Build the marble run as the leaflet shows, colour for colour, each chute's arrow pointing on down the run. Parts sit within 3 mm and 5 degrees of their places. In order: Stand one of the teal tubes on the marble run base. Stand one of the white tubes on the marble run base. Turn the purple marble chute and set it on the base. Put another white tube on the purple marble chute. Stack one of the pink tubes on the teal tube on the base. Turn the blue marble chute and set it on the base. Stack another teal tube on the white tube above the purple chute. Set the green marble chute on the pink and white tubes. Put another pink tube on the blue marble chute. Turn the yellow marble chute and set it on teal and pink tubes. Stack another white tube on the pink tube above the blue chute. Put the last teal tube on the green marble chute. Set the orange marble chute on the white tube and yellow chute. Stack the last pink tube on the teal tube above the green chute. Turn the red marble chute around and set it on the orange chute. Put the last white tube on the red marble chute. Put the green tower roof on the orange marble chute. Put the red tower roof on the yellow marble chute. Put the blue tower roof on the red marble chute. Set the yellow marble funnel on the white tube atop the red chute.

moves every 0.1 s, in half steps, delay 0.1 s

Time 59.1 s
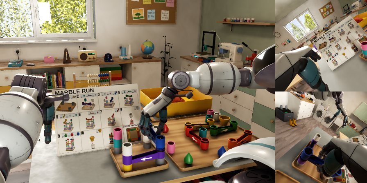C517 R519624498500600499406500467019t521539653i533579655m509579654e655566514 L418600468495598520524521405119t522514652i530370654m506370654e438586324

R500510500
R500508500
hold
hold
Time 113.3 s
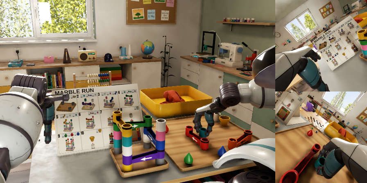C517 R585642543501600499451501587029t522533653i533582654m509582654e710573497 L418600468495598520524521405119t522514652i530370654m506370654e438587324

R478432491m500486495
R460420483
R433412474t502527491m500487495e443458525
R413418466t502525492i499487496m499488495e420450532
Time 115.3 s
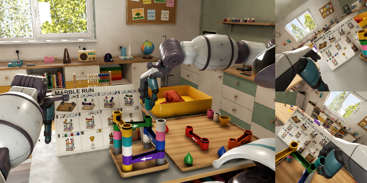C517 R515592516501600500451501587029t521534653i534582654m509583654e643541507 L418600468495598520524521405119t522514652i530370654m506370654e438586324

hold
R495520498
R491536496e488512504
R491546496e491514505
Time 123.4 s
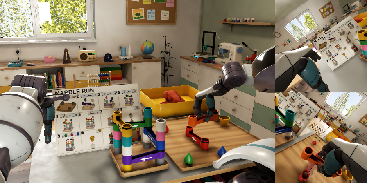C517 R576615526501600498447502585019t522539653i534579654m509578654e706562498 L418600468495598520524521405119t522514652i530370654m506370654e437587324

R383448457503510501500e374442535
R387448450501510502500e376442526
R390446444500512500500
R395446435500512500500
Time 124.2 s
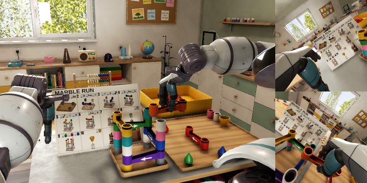C517 R532594504501600499461501592019t522539653i534578654m509578654e655539506 L418600468495598520524521405119t522514652i530370654m506370654e438586324

R414452412500508500500e386452471
R424462413500506500500e396458468
R436472423500504500500e412466469
R455488442500502500500e436478477
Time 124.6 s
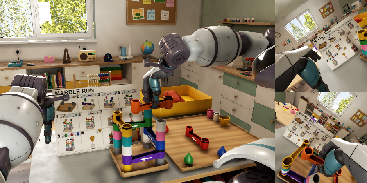C517 R514585487501600499466501594019t522539653i534578654m509578654e632529501 L418600468495598520524521405119t522514652i530370654m506370654e438586324

R472500463498502501500
R489506483
hold
hold
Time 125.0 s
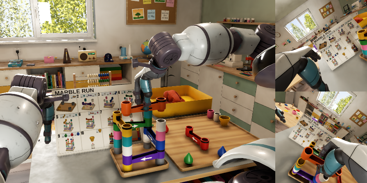C517 R507584478501600499467501594019t522539653i534578654m509578654e623526498 L418600468495598520524521405119t522514652i530370654m506370654e438586324

hold
R499500498
hold
hold
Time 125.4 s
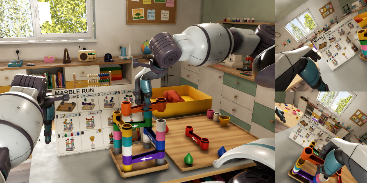C517 R508584478501600499467501594019t522539653i534578654m509578654e623527498 L418600468495598520524521405119t522514652i530370654m506370654e438586324

hold
hold
R504520494
R505538488
R504548491
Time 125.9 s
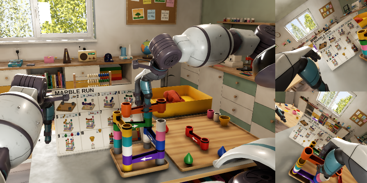C517 R508586477501600499467501594019t522539653i534578654m509578654e623527498 L418600468495598521524521405119t522514652i530370654m506370654e438586324

R501538497
R500528500
R500518500
R500514500e500500500
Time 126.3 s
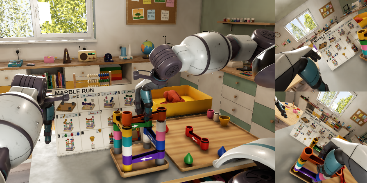C517 R508593476501600499467501594019t522539653i534578654m509578654e621531500 L418600468495598520524521405119t522514652i530370654m506370654e438586324

R500510500
R500508500
R500508500
R500506500
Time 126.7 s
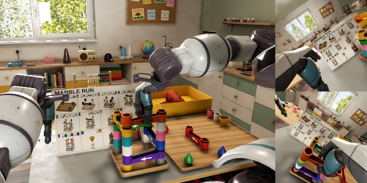C517 R508595476501600499467501594019t522539653i534578654m509578654e621531500 L418600468495598520524521405119t522514652i530370654m506370654e438586324

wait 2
Rt501512497i499495499m500495498
Rt500499500i500499500m500499500
Ri500501500m500501500
hold
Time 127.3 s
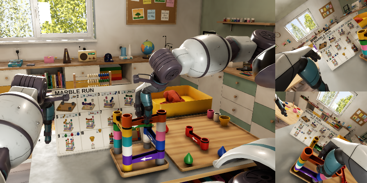C517 R508596476501600499467501594022t522537653i534579654m509579654e621532500 L418600468495598520524521405119t522514652i530370654m506370654e438586324

Rt500500499i500501500m500501500
R500498500t500499500i500501500m500501500
R500482500t500495500i500505500m500505500
R500460500t500497500i500503500m500503500
R501436502t500495500i500505500m500505500
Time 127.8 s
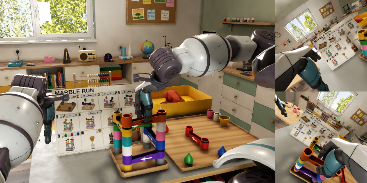C517 R508595476501600499467501594026t521535653i534581654m509581654e621531500 L418600468495598520524521405119t522514652i530370654m506370654e438586324

R505422504t500493500i500507500m500507500e514462484
R515428520502502499500
R530448536
R551480564500504500500
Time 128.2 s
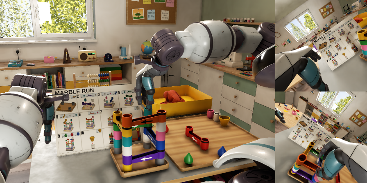C517 R510580479501600500468501595043t521527653i534590654m509590654e624525497 L418600468495598521524521405119t522514652i530370654m506370654e438586324

R567504587500508500500e582520523
R575524598500510500500e590528526
R578532599500512500500e591532523
R579538597500512500500e587536520
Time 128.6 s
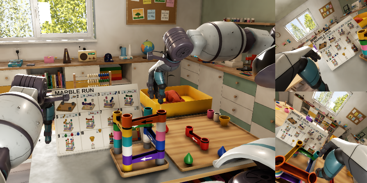C517 R523581496501600499473501596044t521526653i534590654m509590654e639528501 L418600468495598521524521405119t522514652i530370654m506370654e438586324

R580540598500514500500e585538517
R578540599500514500500e581538513
R578540599500514500500e577540510
R577540598502514499500e571538506
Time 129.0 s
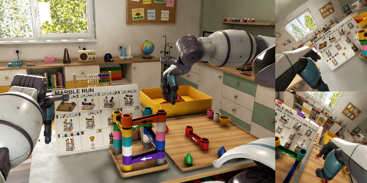C517 R537588513500600499481501598044t521526653i534590654m509590654e656536505 L418600468495598521524521405119t522514652i530370654m506370654e438586324

R577538598502516499500e567536504
R576540596502516499500e564534501
R577538598502516499500e560532498
R577538598502516499500e557532498
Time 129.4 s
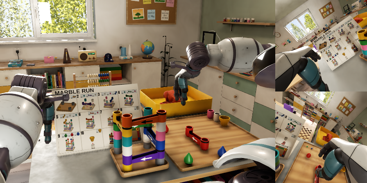C517 R553596532501600499491501600044t521526653i534590654m509590654e671543506 L418600468495598521524521405119t522514652i530370654m506370654e438586324

R577538598500516500500e555534497
R577538598500516500500e547530496
R577538598502516499500e545530495
R577538598502516499500e538530496
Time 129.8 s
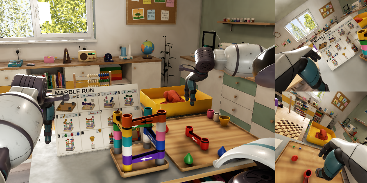C517 R568604552501600498502502600044t521526653i534590654m509590654e682550505 L418600468495598521524521405119t522514652i530370654m506370654e438586324

R576540596502516499500e532530497
R577540598503516501500e529526496
R577540598503516501500e527524495
R577538598503514501500e521526498
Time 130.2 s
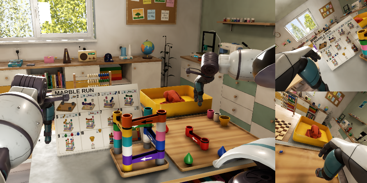C517 R586613573501600499514501599044t521526653i534590654m509590654e689556505 L418600468495598521524521405119t522514652i530370654m506370654e438586324

R577538598502512499500e518528500
R578538599502512499500e513524500
R576542596502512499500e507522501
R569544586502510499500e502524504
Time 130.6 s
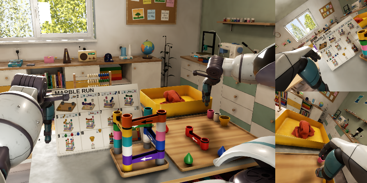C517 R600619591501600498522501598044t521526653i534590654m509590654e692560504 L418599468495598521524521405119t522514652i530370654m506370654e438585324

R555540573503506501500e502522504
R537534551503504501500e499514503
R522528529
R508516512
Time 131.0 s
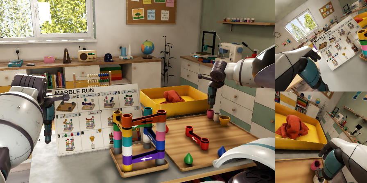C517 R612628606501600498527501596044t521526653i534590654m509590654e692565505 L418600468495598520524521405119t522514652i530370654m506370654e438586324

R502508504
hold
hold
hold
hold
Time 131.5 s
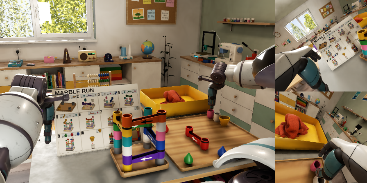C517 R613630607501600499527500596044t521526653i534590654m509590654e692566505 L418600468495598520524521405119t522514652i530370654m506370654e438586324

R496518502
R495536503
R496552502
R499550503
R500538500
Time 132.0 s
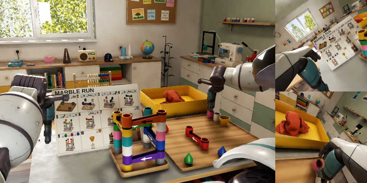C517 R612636607501600499527501596044t521526653i534590654m509590654e691568506 L418600468495598520524521405119t522514652i530370654m506370654e438586324

R500526500
hold
R500504500
hold
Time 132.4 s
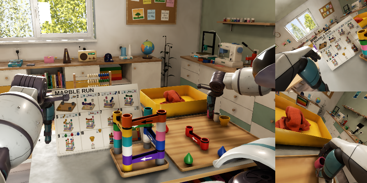C517 R612642607501600499527500596044t521526653i534590654m509590654e691571506 L418600468495598520524521405119t522514652i530370654m506370654e438586324

hold
Rt500502500i500499500m500499500
Rt500505500i500495500m500495500
R500502500500502500500i500492500m500492500
Ri500496500m500495500e499492498
R500500500t500503500i500495500m500495500
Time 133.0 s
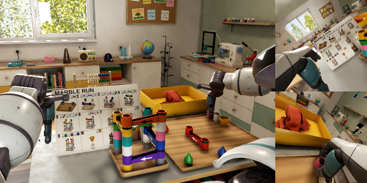C517 R612642607501600499528500596035t521530653i534586654m509586654e691571506 L418600468495598520524521405119t522514652i530370654m506370654e438586324

Ri499498500m500498500
Rt501516496i499493498m499492497
R500498500t503528491i498488496m499487494
R499480498t503528491i499488496m499487494
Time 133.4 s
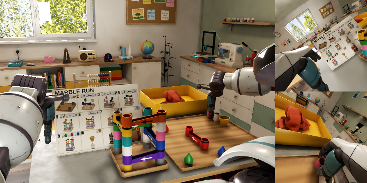C517 R612642607501600499528500596030t521532653i533582654m509583654e691570506 L418600468495598520524521405119t522514652i530370654m506370654e438585324

R495458496t502519495i499491498m500490497
R479432481500498500500m500490497
R461420464t501518495i499492498e496466497 Le499500498
R437418443500496500500e487462500
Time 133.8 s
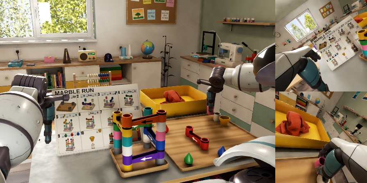C517 R610633605501600499528500596028t522533652i534581654m509583654e691568506 L418600468495598520524521405119t522514652i530370654m506370654e438585324

R421430426500494500500t501520494i498491497m500489496e482462500 Le499508503
R410438416498494501500t502525493i498487497m499485495e474462502
R410452412497494499500e465472507
R406450413497492499500e462468506
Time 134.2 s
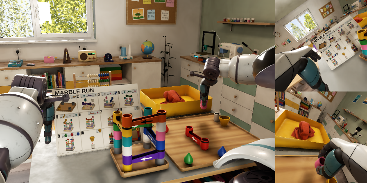C517 R594619590500600500524500597028t521533652i533581654m509582654e689560506 L418600468495598520524521405119t522514652i530370654m506370654e438586324

R405452412499492498500t502524493m500487495e456468507
R407452411499492498500t502522494i499490497m500488496e452468507
R404452410498492501500t501521495i499491497m500489496e449468506
R405454412498490501500t501519495e446468505
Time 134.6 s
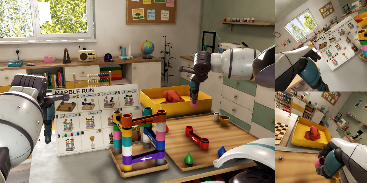C517 R576609573501600500519500598028t521533653i534580654m509582655e680554507 L418600468495598520524521405119t522514652i530370654m506370654e438586324

R405454412497490499500t501518495i499492497m500490496e439466504
R408452412497490499500i499493498e434464503
R407452411498492501500t501517496e430462500
R407454411500492500500t501516496i499494499m500492497e428466499
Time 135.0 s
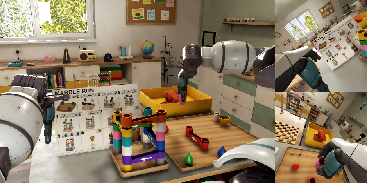C517 R557600555501600499512500599028t521532653i534580654m509582654e669547508 L418600468495598520524521405119t522514652i530370654m506370654e438586324

R407454411500492500500t501514497i499495499e421462496
R407452411497492499500t501513497e419462492
R408452412497492499500t501515496i499494498e418462488
R408454412500492500500t501513498i499495499m499492498e412468487
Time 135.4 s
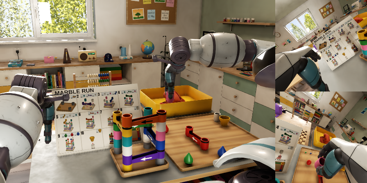C517 R540591540501600500508500600029t521532653i534580654m509582654e653540507 L418600468495598520524521405119t522514652i530370654m506370654e438586324

R409454414500494500500t501513497m499492497e412466482
R416464420500496500500t501514497e416470480
R426472430498496501500t502515496i499494498m500491497e425476480
R447490449t502517496i499493498e446490487
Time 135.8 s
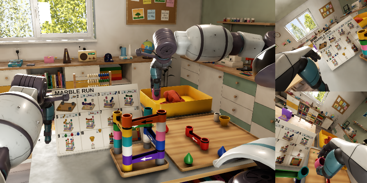C517 R520582521501600500503500600029t521532653i534581655m509582655e636533503 L418600468495598520524521405119t522514652i530370654m506370654e438586324

R466502468500498500500e467496492
R485508488t501515496i499494498
R495504496t501511498i499496499m499493498
hold
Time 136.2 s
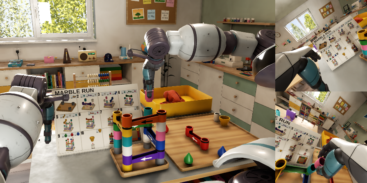C517 R514582515501600500502500600029t521532653i534580654m509582655e627531501 L418600468495598520524521405119t522514652i530370654m506370654e438586324

Ri499495499
Rt501512497
R498510501499500503500
R494528501
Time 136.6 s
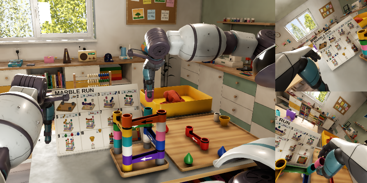C517 R514582515501600500502500600029t521532653i534581654m508582655e628531501 L418600468495598520524521405119t522514652i530370654m506370654e438586324

R494540501
R496540500
R498530501
R500522500e502508504
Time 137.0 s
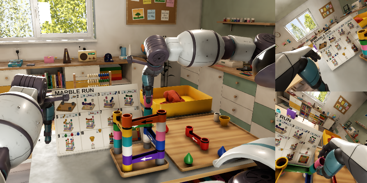C517 R513589515500600499502501600029t521532653i534581654m508582655e627535503 L418600468495598520524521405119t522514652i530370654m506370654e438586324

R500514500e502498499
R500510500e500500500
R500510500
R500510500
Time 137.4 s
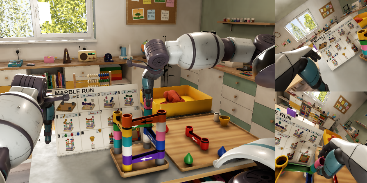C517 R513592515500600499502501600029t521532653i534581654m508582655e627536503 L418600468495598520524521405119t522514652i530370654m506370654e438586324

R500508500
hold
Rt500513497m500492497
Rt500515497i499494499
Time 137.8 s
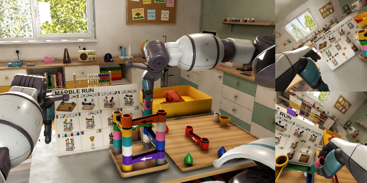C517 R513593515500600499502501600029t521532653i534581654m508582655e627537504 L418600468495598521524521405119t522514652i530370654m506370654e438586324

Rt501517496i499493498m500491496
Rt501513497i499494499m500493498
Rt500505499i500498499m500498499
Rt500499500i500501500m500501500
Ri500501500
Rt500499500i500501500m500501500
Ri500502500m500501500
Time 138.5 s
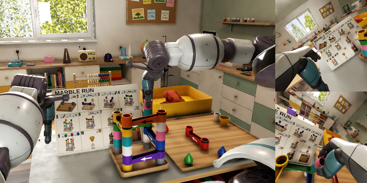C517 R513593515500600499502501600032t521530653i534582654m509583655e627537504 L418600468495598520524521405119t522514652i530370654m506370654e438586324

R500498500t500497500i500504500m500503500
R500482500t500494500i500508500m500508500
R500462500t500499500i500501500m500501500
R505442502t500503500m500498500
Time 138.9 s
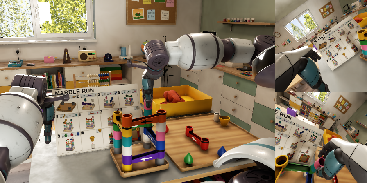C517 R513591515500600499502501600042t521526653i534588654m509589655e627536504 L418600468495598520524521405119t522514652i530370654m506370654e438586324

R513440504500502500500e512470489
R531460509500508500500e526476493
R550490515500516500500t500501500e537490501
R568526519500526500500e541510510
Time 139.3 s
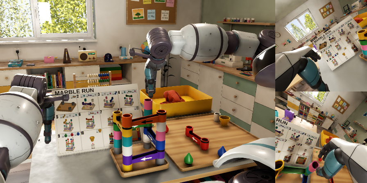C517 R517582516500600499506501600035t521530653i534585654m509585655e629531502 L418600468495598521524521405119t522514652i530370654m506370654e438586324

R578546525500536500500e543518514
R579562522499544498500e534522514
R577566523499548498500e527524513
R574566522499552498500e523526513
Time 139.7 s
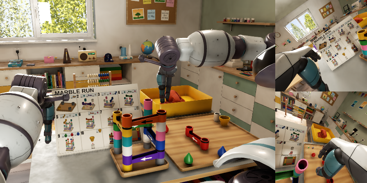C517 R532591521499600500531501595034t521530653i534585654m509585655e638534504 L418600468495598521524521405119t522514652i530370654m506370654e438586324

R574566521499552498500e519512506
R572562522498554496500e515496499
R572562522498554496500e517504502
R572562522499554498500e519502502
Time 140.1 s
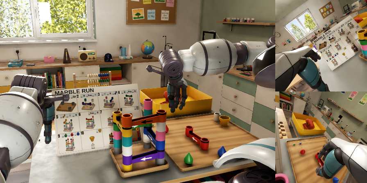C517 R547604525500600499563501578034t521530653i534585654m509585655e643537506 L418600468495598520524521405119t522514652i530370654m506370654e438586324

R574566522499552498500e521500501
R577566523499550498500e527510504
R576566521499546498500e532526510
R569568521499540498500
